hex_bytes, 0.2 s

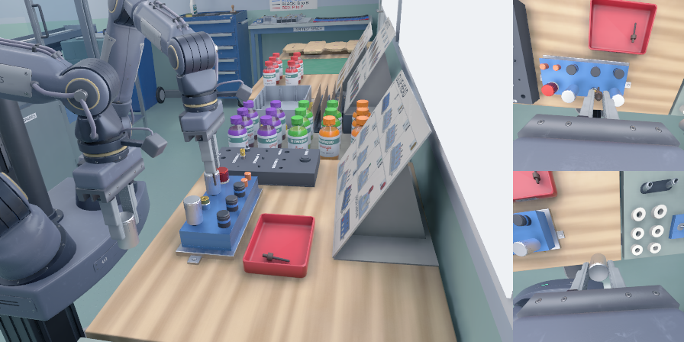R -237 353 562, 0 100 0, -25 0 -97, 33. L -116 353 768, 4 100 -1, -22 0 -98, 15. Base. Camera 475, -3 44 90, 100 7 0

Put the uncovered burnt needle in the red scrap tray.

804803802800800800FFFA2D8B58277F78C080FE22800800800
